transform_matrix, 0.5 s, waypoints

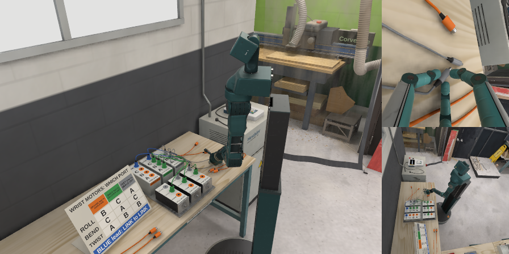R 238 -399 20, 8 -74 -67, -87 -38 33, 21, tips 0 -19 152, 16 9 153, -16 9 152. Base. Camera -24 1326 1252, 22 -85 -48, -97 -24 -2
matrix: 0.496 -0.865 0.076 0.238 -0.551 -0.381 -0.742 -0.399 0.671 0.326 -0.666 0.020; gripper: 0.021; thumb: 0.000 -0.019 0.152; index: 0.016 0.009 0.153; middle: -0.016 0.009 0.152
base: 0.000 0.000 0.000

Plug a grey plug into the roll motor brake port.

matrix: 0.491 -0.868 0.071 0.238 -0.557 -0.375 -0.741 -0.399 0.670 0.324 -0.668 0.017; gripper: 0.000; thumb: 0.000 -0.010 0.148; index: 0.003 0.002 0.147; middle: -0.004 0.002 0.147
base: -0.001 0.000 0.000
